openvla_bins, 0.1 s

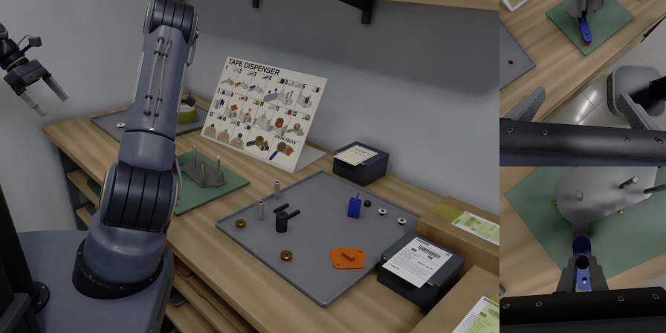R -250 -50 1188, 0 88 47, 28 45 -84, 17. L -549 -176 1130, 57 74 35, -7 47 -88, 110. Base. Camera 607, 0 -88 -47

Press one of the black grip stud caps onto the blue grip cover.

128 130 129 128 128 128 17 128 128 128 128 128 128 255 128 128 128
